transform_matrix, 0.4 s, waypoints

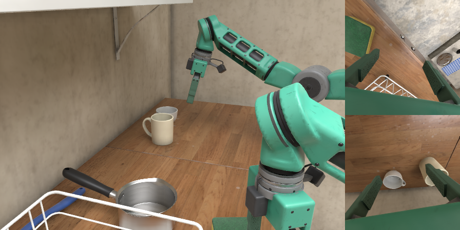R 412 -671 149, 21 -9 -97, 35 94 -1, 104. L 475 31 87, 0 0 -100, 0 100 0, 104. Base. Camera 716 387 483, -20 -91 -35, -98 21 0
right matrix: -0.911 0.353 0.213 0.412 0.341 0.935 -0.092 -0.671 -0.232 -0.011 -0.973 0.149; gripper: 0.104
left matrix: -1.000 0.000 0.001 0.475 0.000 1.000 -0.001 0.031 -0.001 -0.001 -1.000 0.087; gripper: 0.104
base: 0.000 0.000 0.000

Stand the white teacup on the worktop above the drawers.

right matrix: -0.843 0.461 0.278 0.476 0.438 0.887 -0.143 -0.759 -0.312 0.001 -0.950 0.101
left matrix: -1.000 0.001 0.000 0.475 0.001 1.000 0.000 0.031 0.000 0.000 -1.000 0.087
